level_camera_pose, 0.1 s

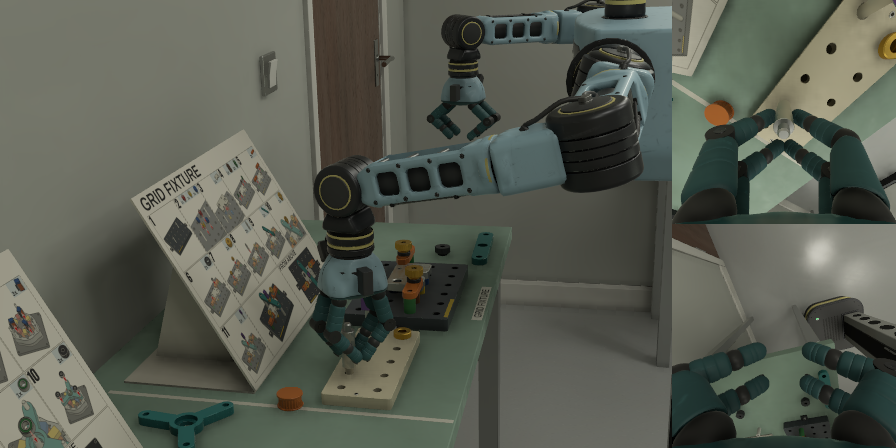R 239 446 1931, 0 100 0, 87 0 -49, 30, tips 19 -23 109, 19 23 109, -19 23 109, -19 -22 109. L -1 537 1157, 0 100 0, 91 1 41, 13, tips 19 14 130, 19 -15 130, -19 -6 128, -19 7 128. Base. Camera 596, -1 30 95, 100 5 0
R560611733500600500587500451030t500500500i500500500m500500500r500500500 L500634539500600500591501541013t500500500i500500500m500500500r500500500 B500500500

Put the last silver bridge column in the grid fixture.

Rm500499499 L503627545500600500590500543000t500492497i500511496m500503499r500496499
